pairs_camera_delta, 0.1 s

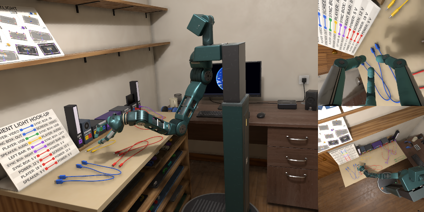R -303 171 1367, -71 69 9, 70 72 -2, 30, tips 0 -23 153, 20 12 153, -20 12 152. Base. Camera 1426, -9 -96 -25

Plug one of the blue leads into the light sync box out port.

position x=+2 y=+18 z=+4 rotation rx=+0.0 ry=+0.0 rz=+0.1 grip=-1 thumb thumb_x=+0 thumb_y=+1 thumb_z=+0 index index_x=+0 index_y=+1 index_z=+0 middle middle_x=+0 middle_y=+1 middle_z=+0 | base forward=+0 left=+0 turn_left=+0.0
